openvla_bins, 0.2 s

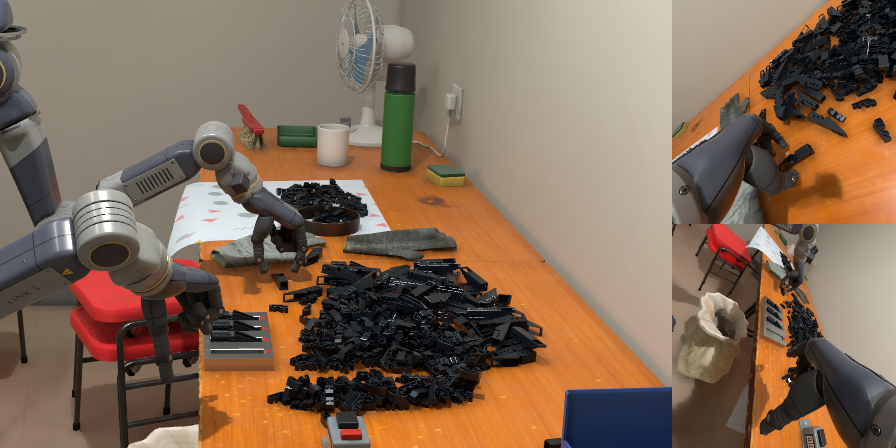R -183 154 1334, 21 92 34, 30 -39 87, 72, tips 15 -12 123, 16 105 124, 6 43 74, -9 40 67, -21 39 59. L -96 71 1847, -4 96 28, -97 3 -25, 23, tips 15 -20 124, 15 -73 125, 6 -43 74, -10 -40 66, -21 -39 59. Base. Camera 1377, 4 -96 -28

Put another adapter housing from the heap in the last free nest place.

128 128 128 128 128 128 191 128 128 128 128 128 128 128 128 128 128 128 128 128 128 128 128 134 130 128 128 128 42 128 126 128 128 128 128 128 128 128 128 128 128 128 128 128 128 128 128
